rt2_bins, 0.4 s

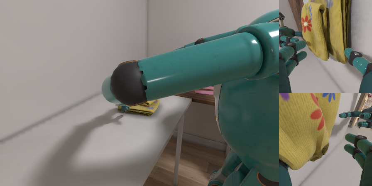R 573 -131 881, 10 85 -52, -26 53 81, 75, tips 0 -47 146, 12 45 147, -12 45 147. L 532 21 879, 19 -83 -52, 13 55 -83, 74, tips 0 46 146, 12 -45 147, -12 -45 147. Base. Camera 118 694 1229, 44 -82 -37, -88 -48 -1

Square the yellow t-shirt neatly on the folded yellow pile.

0 128 128 128 128 128 128 105 128 128 128 128 128 128 128 128 128 103 119 134 128 128 128 105 128 128 128 128 128 128 128 128 128 128 128 128
